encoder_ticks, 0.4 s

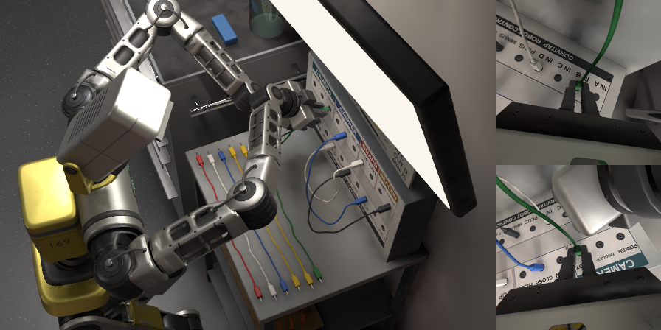R joints 108 -2 -102 72 -115 61 -96, 596 111 208, 73 19 -66, -9 98 18, 12. L joints 110 39 -124 105 -137 46 -73, 590 158 108, 76 -10 -64, -10 96 -27, 12. Torso joints 328. Base. Camera 123 -915 1603, 15 54 -83, 96 -28 -1
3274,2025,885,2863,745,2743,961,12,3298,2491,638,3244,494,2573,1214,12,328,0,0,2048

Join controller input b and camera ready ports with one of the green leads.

3266,2017,880,2834,735,2725,947,0,3287,2482,640,3213,485,2556,1208,0,327,0,0,2048
